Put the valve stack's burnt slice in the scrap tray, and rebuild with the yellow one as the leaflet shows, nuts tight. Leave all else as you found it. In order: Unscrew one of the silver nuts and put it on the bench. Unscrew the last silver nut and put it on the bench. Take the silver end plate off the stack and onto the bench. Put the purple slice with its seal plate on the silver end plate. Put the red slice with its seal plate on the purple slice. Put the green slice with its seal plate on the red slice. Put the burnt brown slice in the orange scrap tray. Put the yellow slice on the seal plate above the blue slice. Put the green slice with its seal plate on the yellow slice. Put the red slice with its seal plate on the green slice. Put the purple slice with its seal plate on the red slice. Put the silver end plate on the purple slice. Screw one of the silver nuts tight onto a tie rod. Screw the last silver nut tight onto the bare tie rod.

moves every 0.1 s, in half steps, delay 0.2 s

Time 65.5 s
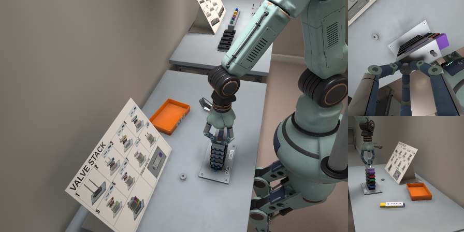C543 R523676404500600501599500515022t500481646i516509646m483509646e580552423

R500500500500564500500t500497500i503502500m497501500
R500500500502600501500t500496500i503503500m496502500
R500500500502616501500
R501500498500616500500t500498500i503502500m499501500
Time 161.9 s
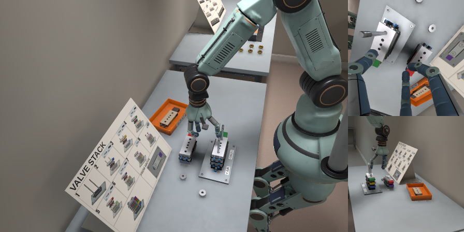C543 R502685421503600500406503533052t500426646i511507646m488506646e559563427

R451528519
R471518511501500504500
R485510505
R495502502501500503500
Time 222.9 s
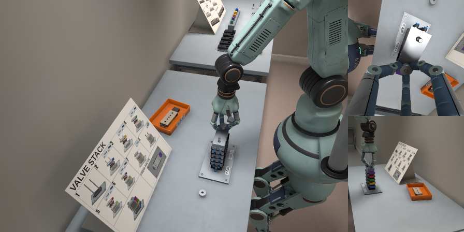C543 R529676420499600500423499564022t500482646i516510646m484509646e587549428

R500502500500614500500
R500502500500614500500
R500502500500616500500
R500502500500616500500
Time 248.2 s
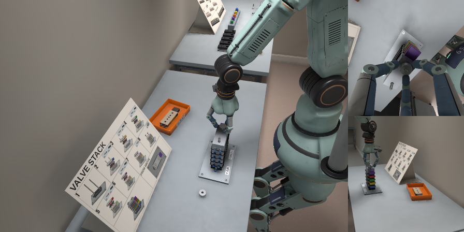C543 R529676420500600500599500489035t500474646i522513647m478512646e586550428

hold
R500500500500504500500t500504500i495497500m504498500
R500500500500506500500
R500500500500508500500t500504500i495497500m504498500
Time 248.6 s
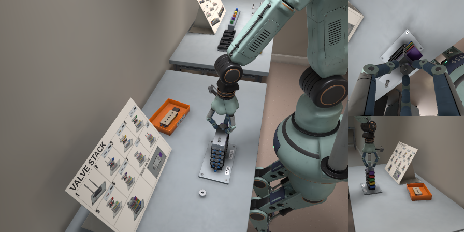C543 R529676420500600500600500494035t500474646i521513647m478512646e586550428

R500500500500514500500t500504500i495497500m504498500
R500500500500524500500t500504500i499500499m504498500
R500500500500536500500t500499500m504497500
R500500500500556500500t500509496i486492493m512493494
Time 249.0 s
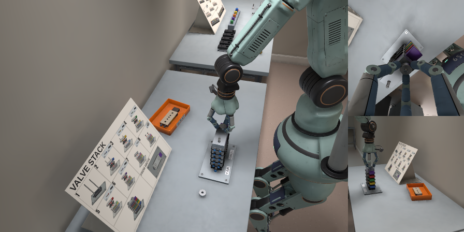C543 R529676420500600500598500482025t500479647i517510648m483510647e586550428

R500500500500572500500t500518491i476486486m521486486
R500500500500578500500t500521489i473485483m524484482
R498500499500578500500m522483483
R497498501500578500500t500519490i475488485m520483485
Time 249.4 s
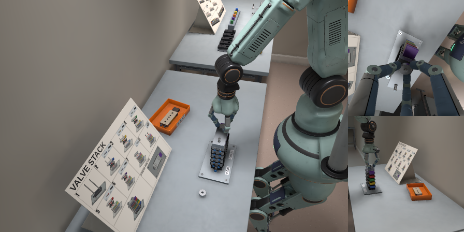C543 R529676420500600500583500444021t500480646i516508646m485511646e587550428

R499498502500580500500
R499498502502580501500t500521489i472487482m523481482
R499498502503580499500t500523487i469486479m526479479
R499498502500580500500t500525485i467484476m528477476
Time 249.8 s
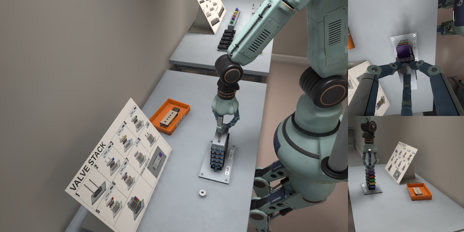C543 R529677420500600500538500407021t500481646i516508646m486511646e587550428

R499498502500580500500
R499498502500580500500
R499498502500578500500m528476476
R499498502500580500500
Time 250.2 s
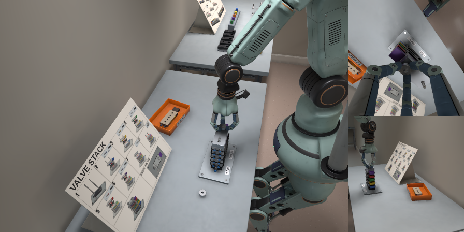C543 R529677420500600500479500402020t500481645i515508646m486511646e586550428

R499498502500582500500
R501498503502580501500
R501498503502578501500i467485477m527475476
R501498503500564500500
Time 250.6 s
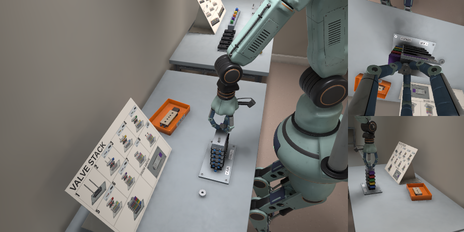C543 R529677420499600500423500437020t500481645i515508646m486511646e586550428

R501498503500552500500
R501498503501548498500
R502498501501546498500
R502498501500534500500i467486476m527474475
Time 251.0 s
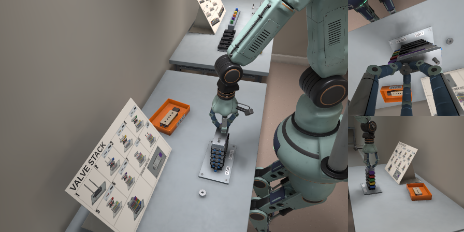C543 R529677420499600500405499470020t500481645i515508646m486511646e586550428

R501498503500522500500
R501498503500516500500
R502498501500514500500
R504498501500516500500
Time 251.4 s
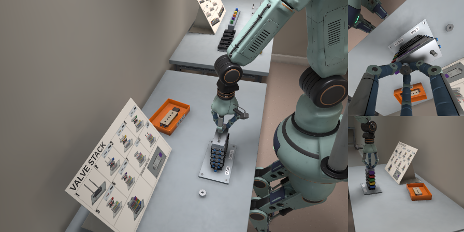C543 R529677420500600500400500493020t500481645i515508646m485511646e586550428

R504498501500516500500
R502498501501516498500i467486477m527473475
R502498501501516498500
R504498501500514500500
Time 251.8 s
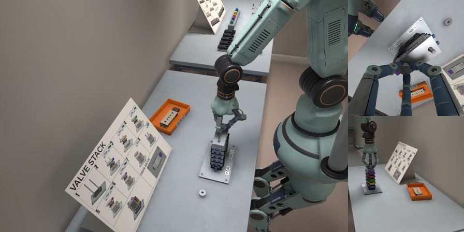C543 R529677420499600500400499503020t500481645i515508646m485511646e586550428

R504498501500514500500
R504498501500516500500
R502500501500498500500
hold
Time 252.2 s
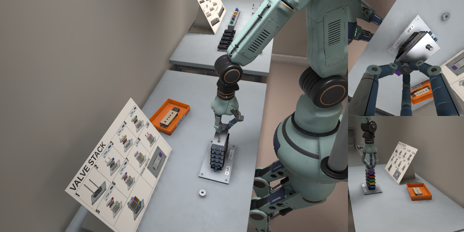C543 R528677420499600500401499516020t500481646i515507646m485511646e586550428

hold
Rt500526485i468487478m526473474
hold
Rt500521489i474488484m524478479
Rt500508496i489496495m510491494
Rt500499500i501500500m499500500
Rt500497500i502501500m498501500
Rt500495500i503502500m496502500
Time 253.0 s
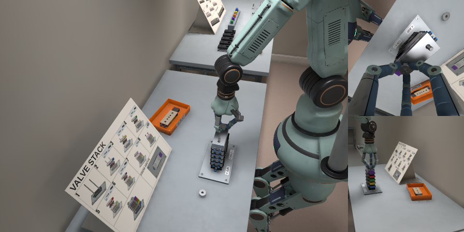C543 R528677420499600500401499512022t500480646i515508646m484511646e586550428

R500500500t500492500i508505500m492503500
Rt500495501i509506500m492502500
Ri505504500m495501500
hold
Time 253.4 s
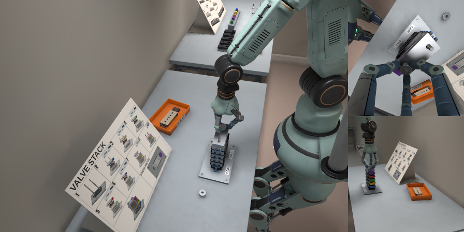C543 R529677420499600500401499512035t500473646i521511646m479514646e586550428

hold
R500484500
R500466500
R499446496500496500500
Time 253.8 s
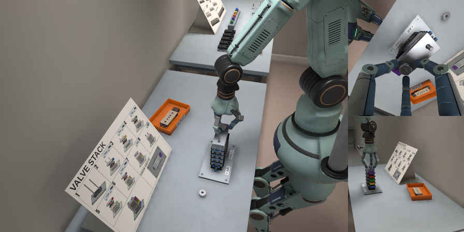C543 R529676420499600500401500512040t500472647i525514646m475514646e587549428

R495436490500490500500
R486448474500474500500
R478472456500456500500
R467500437501436498500
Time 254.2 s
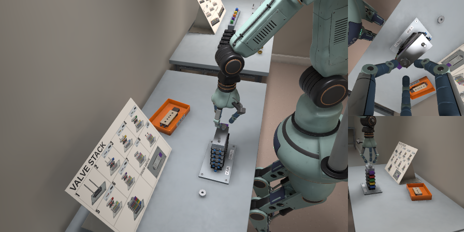C543 R528665418499600500400499506040t500472647i525514646m475514646e595548429

R461520425501420498500
R459532418498414499500
R458534417497414501500
R458540415497412501500
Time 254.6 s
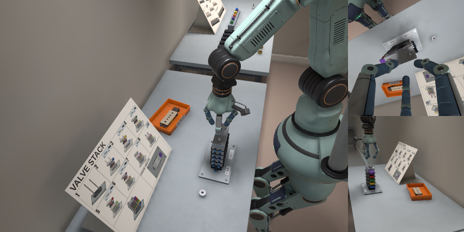C543 R521665404500600501410500457040t500472647i525514646m475514646e584550424

R458550417498414499500
R462564423498420499500
R467576433497430501500
R475586446499444502500
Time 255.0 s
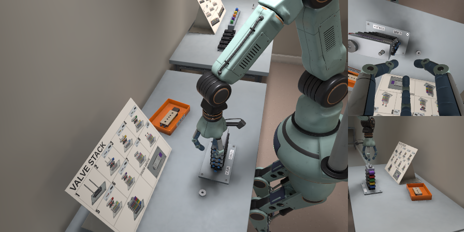C543 R511675386501600500454501411040t500472647i525514646m475514646e568558414

R480594461499458502500
R487594476497476501500
R494588487497488501500
R499568497
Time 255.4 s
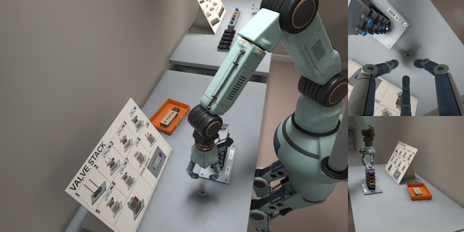C543 R506694375500600501491501400040t500472647i525514646m475514646e555569405

R500544500499498502500
R502520501
hold
hold
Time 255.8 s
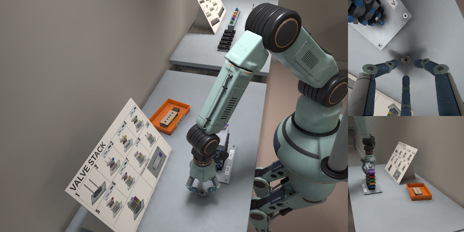C543 R505706374500600500495500400040t500472647i525514646m475514646e549575402

hold
hold
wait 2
R500514500
R500530500
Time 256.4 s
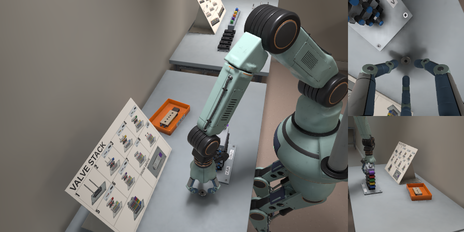C543 R506707374500600500495500400040t500472647i525514646m475514646e549575402

R498538499
R498538499
R499534502
R499526502
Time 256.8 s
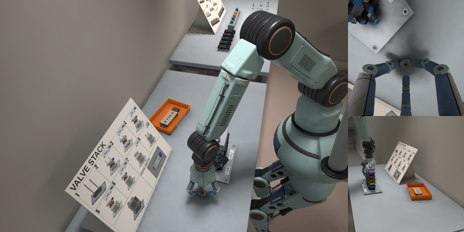C543 R505714374500600500495500400040t500472647i525514646m475514646e546579400

R500512500
hold
R500500500
hold
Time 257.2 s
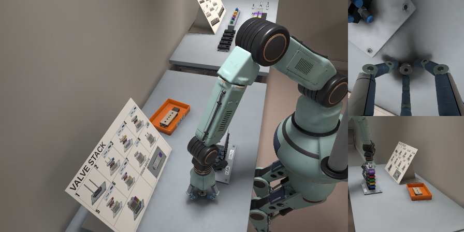C543 R505717374500600500495500400040t500472647i525514646m475514646e544581399

Rt500505500i496498500m504498500
hold
Rt500505500i496498500m504498500
Rt500505500i496497500m504498500
Rt500505500i496497500m504498500
Rt500505500i496497500m504498500
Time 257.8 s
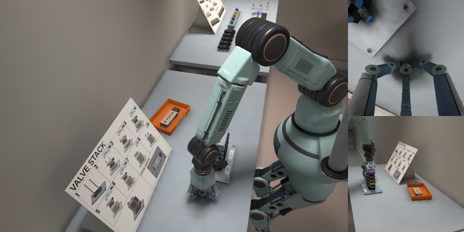C543 R505717375500600500495500400031t500478647i521512646m479512646e544581399

Rt500501500i499500500m504498500
Rm504497500
Rt500506497i493496497m505497497
Rt500510496i488493495m509494495
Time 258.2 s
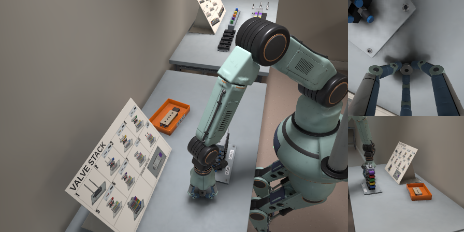C543 R505717375500600500495500400025t500481647i519511647m482510647e544581399

Rt500511495i487492493m510494494
Rt500510496i488492494
Rm510495495
Ri489491494
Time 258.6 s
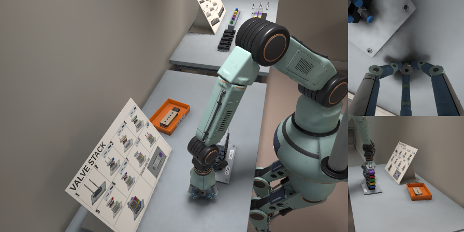C543 R505717375500600500495500400022t500482646i517511646m484509646e544581399

hold
R500498500
R500486500
R500470500
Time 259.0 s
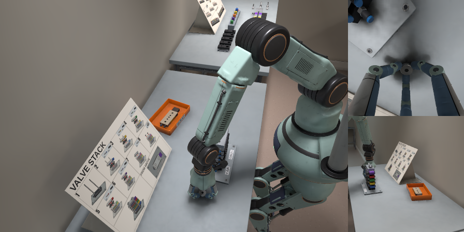C543 R505717375500600500495500400022t500482647i518510646m484509646e544581399

R502452501500498500500
R504438506500492500500
R507424515500474500500
R514414526501456498500
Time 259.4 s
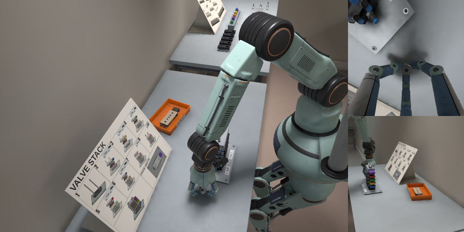C543 R505709375499600500496500400022t500482647i518510646m484509646e549575402

R521412537501438498500t500511495i488491494m510495495
R524416545501424498500t500512495i487490493m512494494
R527420548501418498500t500513494i485489492m514493493
R529420549499416497500t500514494i484488491
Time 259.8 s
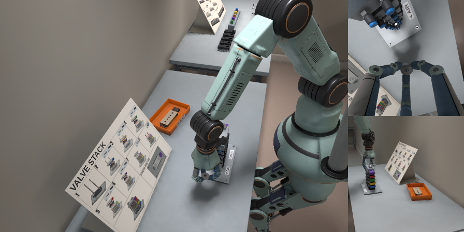C543 R509691381499600500533500406022t500482647i518510646m484509646e561563410

R529420549499418497500m514492493
R527420548500418500500
R529418549500414500500
R528424546501418498500
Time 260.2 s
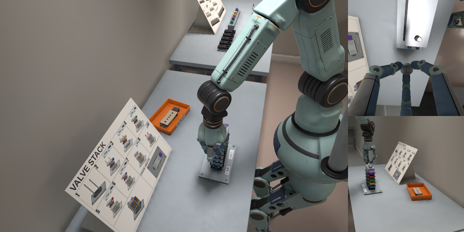C543 R516674392500600499582500443022t500482647i518510646m485510646e577553420

R523440542501428498500
R518464534501442498500
R513496524501458498500
R508524513502474501500
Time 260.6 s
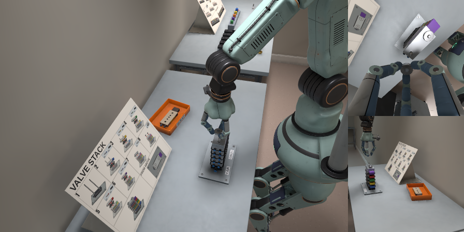C543 R521659401500600499600500496022t500482647i518510646m485510646e590549426

R504532508502488501500t500512495i487490493m510494495
R501528503t500510495i489491494m508495496
R500516500
hold
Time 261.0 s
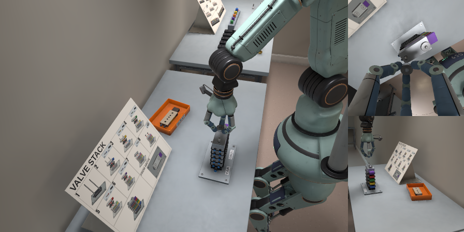C543 R523663404500600500599500513022t500482647i518510646m485510646e588549426

hold
hold
hold
hold
hold
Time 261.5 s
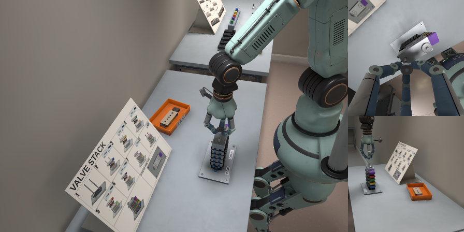C543 R523665404500600500599500513022t500482646i518510646m484510646e588549426

R500502500
R500506500
R500510500
R498510499
R499510497
R501510498
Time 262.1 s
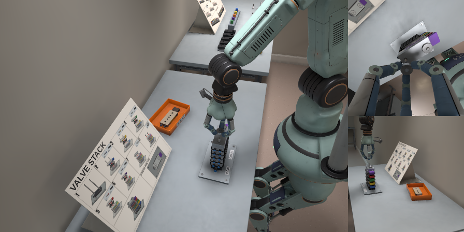C543 R523667404500600500599500513022t500482646i518510646m484510646e587550425

R501510498
R500510500
R500510500
R500510500
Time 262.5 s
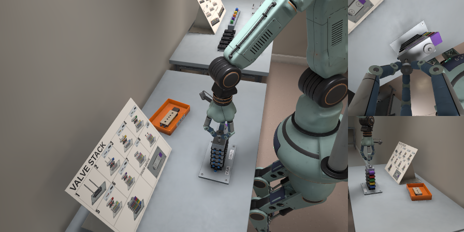C543 R523669404500600500599500513022t500482646i518510646m484510646e585550425

R500510500t501510496i488491494m507495497
R500510500
R500510500
R500510500
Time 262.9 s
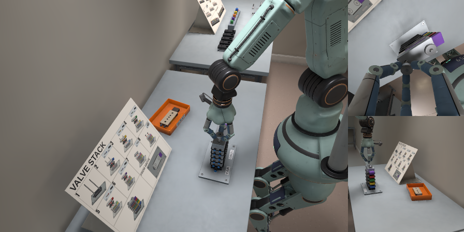C543 R523671404500600500599500513022t500482647i518510646m484509646e583551424

R500510500
R500510500
R500510500
R500510500
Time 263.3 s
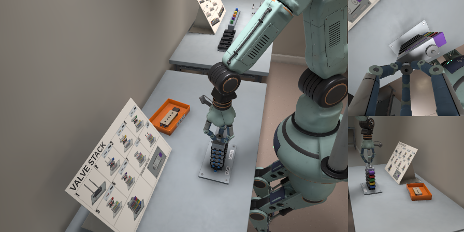C543 R523673404500600500599500513022t500482647i518510646m484509646e582551424

R500510500
R500510500
hold
hold
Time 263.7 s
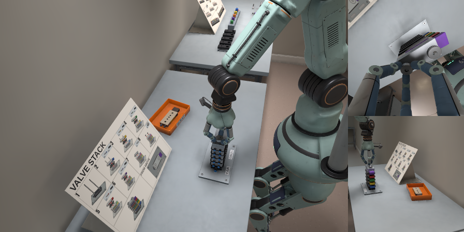C543 R523676404500600500599500513022t500482647i518510646m484510646e580552423

R500504500498510499500t501512494i485488491m511493494
R500504500500524500500t501513493i484488490m512492493
R500502500500548500500t501515493i482487489m514491492
R500502500500572500500t501515493
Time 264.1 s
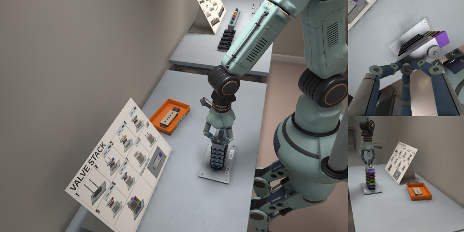C543 R523676404500600500600500504022t500482646i518510646m484510646e580552423

R499502502500592500500t501514493i483488490
R501502503501606498500t501514493
R501502503501610498500
R501502503503610499500
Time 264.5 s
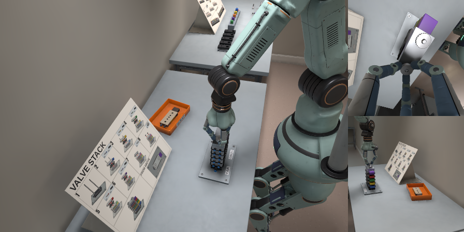C543 R523676404500600500582500443022t500482646i518510646m484509646e580552424

R502502501502610501500
R502502501502612501500
R504502501500612500500
R504502501500614500500
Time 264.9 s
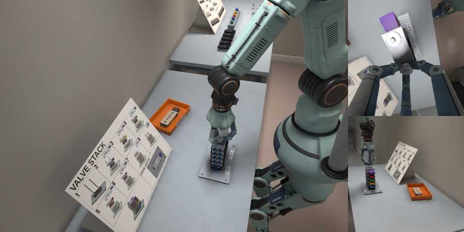C543 R523676404500600500514500401022t500482646i518510646m484509646e580552424

R504502501500614500500
R504502501501612498500
R504502499501612498500
R504502499502610501500t501515493
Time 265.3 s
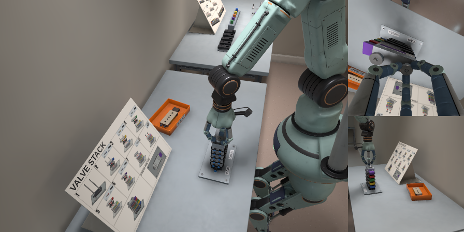C543 R523676404500600500435500424022t500482646i517510646m484509646e581552424

R504502499502612501500t501514494
R503502499500612500500t501514493i483487490m513491493
R503502499500612500500t501514494
R503502497500612500500
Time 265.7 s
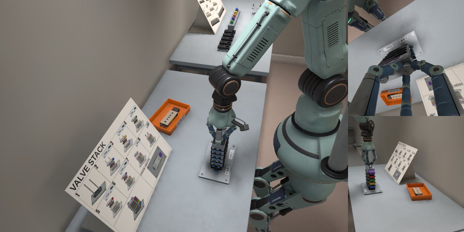C543 R523676404500600500400500497021t500483646i518510646m484510646e581551424

R503502497501614498500
R501502498501612498500
R501502498502610501500t501514493
R501502498502612501500t501514493
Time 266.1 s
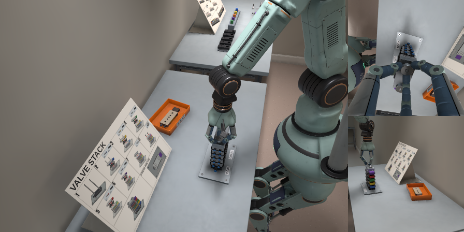C543 R524676404500600500431501573022t500483646i518510646m484510646e581552424

R501502498500612500500
R501502498500612500500t501514493
R501502498503612499500t501514493
R499502497503612499500t501514493
